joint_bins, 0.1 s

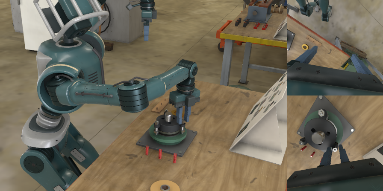R joints 105 34 -99 93 -78 89 -65, 485 -145 105, 0 0 -100, 84 54 -1, 24. L joints -1 126 29 109 133 -99 33, 325 328 295, 0 0 -100, 0 100 0, 110. Torso joints 326. Base. Camera 371 -1418 822, -3 90 -44, 100 4 2

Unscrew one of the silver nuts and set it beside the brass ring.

129 127 125 126 130 128 173 56 128 128 128 128 128 128 128 255 128 128 128 128
